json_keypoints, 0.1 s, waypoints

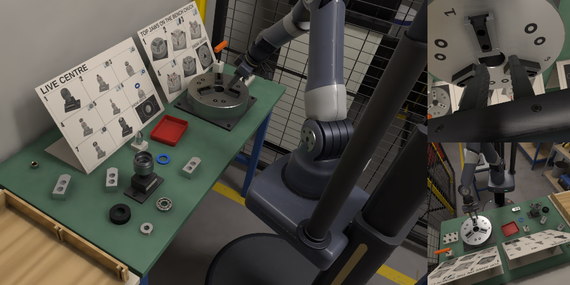R 533 -164 141, 43 14 -89, -40 91 -4, 27. Base. Camera -177 749 863, 47 -57 -67, -70 -71 11
{"arm": {"points": [481.6, -181.3, 247.7, 542.3, -185.3, 141.7, 523.5, -142.6, 139.6]}, "base": [0.0, 0.0, 0.000]}

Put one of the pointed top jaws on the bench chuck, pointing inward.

{"arm": {"points": [491.0, -124.2, 278.5, 551.1, -117.8, 172.3, 514.1, -90.9, 163.2]}, "base": [-0.1, 0.0, 0.000]}
